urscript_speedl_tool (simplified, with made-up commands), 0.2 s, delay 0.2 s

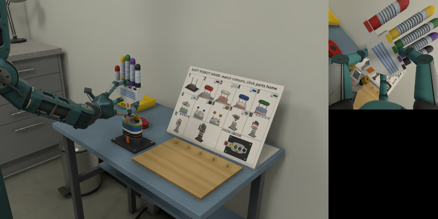R -138 386 1086, 71 -11 70, 58 -48 -66, 75, tips 0 -45 152, 41 24 152, -39 22 152. Base. Camera 590, 0 38 93, 100 1 0

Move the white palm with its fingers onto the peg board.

speedl(in_tool([-0.040, 0.045, -0.010, 0.24, -0.89, 0.52]), a=5)
rq_move(151)
set_thumb([0.000, 0.000, 0.000])
set_index([0.000, 0.000, 0.000])
set_middle([0.000, 0.000, 0.000])
set_base([0.000, 0.000, 0.00])
